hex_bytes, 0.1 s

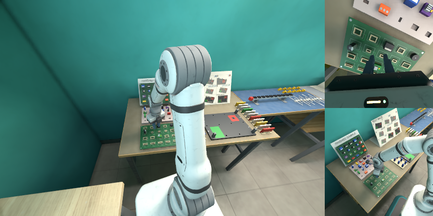R -41 597 479, 0 100 0, 82 0 58, 24. Camera 1470, 0 67 75, 100 0 0

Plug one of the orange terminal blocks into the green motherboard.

8EC8758017F0810591C8A
